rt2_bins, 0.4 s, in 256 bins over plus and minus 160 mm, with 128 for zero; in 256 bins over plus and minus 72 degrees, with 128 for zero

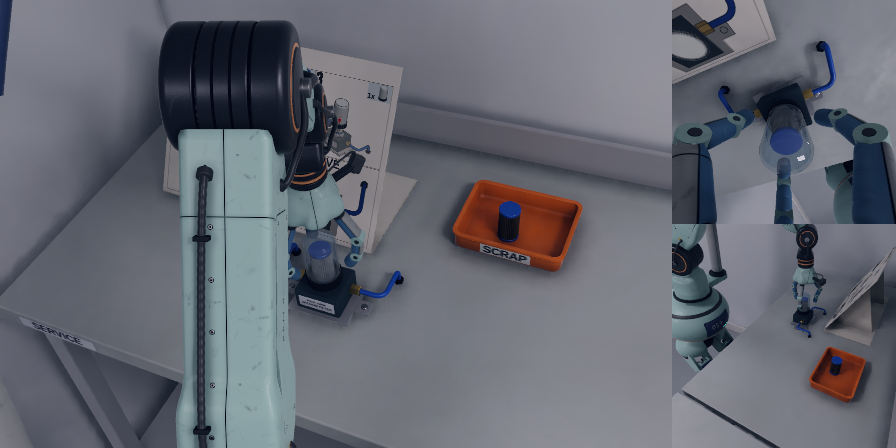R 428 175 104, 0 0 -100, -78 -62 0, 76, tips 0 -46 146, 40 23 146, -40 23 147. Base. Camera -214 -246 917, 61 37 -70, 43 -90 -10

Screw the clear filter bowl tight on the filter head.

0 127 125 124 128 128 128 118 128 128 128 128 128 128 128 128 128 128 128 128
